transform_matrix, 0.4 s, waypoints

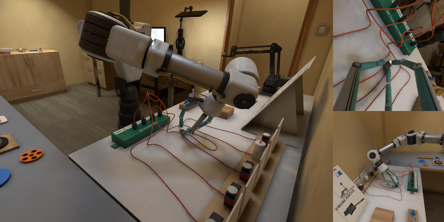R 498 -137 22, -60 5 -80, -33 90 30, 22, tips 0 -18 200, 15 9 200, -15 9 200. Camera 822 -641 358, -58 71 -40, 77 64 1
matrix: -0.731 -0.326 -0.600 0.498 -0.442 0.895 0.053 -0.137 0.519 0.304 -0.799 0.022; gripper: 0.022; thumb: 0.000 -0.018 0.200; index: 0.015 0.009 0.200; middle: -0.015 0.009 0.200

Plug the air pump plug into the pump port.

matrix: -0.731 -0.325 -0.600 0.497 -0.442 0.895 0.054 -0.140 0.519 0.305 -0.799 0.012; gripper: 0.023; middle: -0.016 0.009 0.200
